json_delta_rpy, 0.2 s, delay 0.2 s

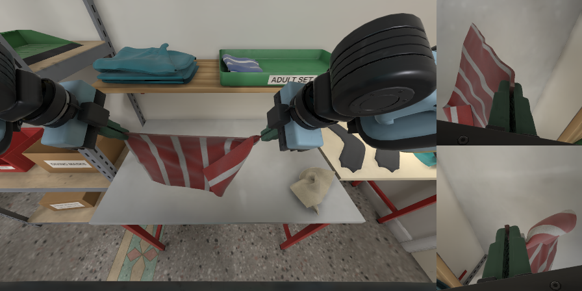R 459 -116 1068, 49 21 -85, -87 -1 -50, 3. L 461 231 1069, 49 -17 -86, 87 0 49, 3. Base. Head 0 46. Camera 199 0 1299, 70 0 -72, 0 -100 0

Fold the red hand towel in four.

{"right": {"position": {"x": -10.2, "y": 0.1, "z": -11.5}, "rotation": {"roll": 0.0, "pitch": 1.6, "yaw": 0.0}, "grip": 0.05}, "left": {"position": {"x": -10.4, "y": -0.2, "z": -11.7}, "rotation": {"roll": 0.0, "pitch": 1.0, "yaw": 0.0}}}
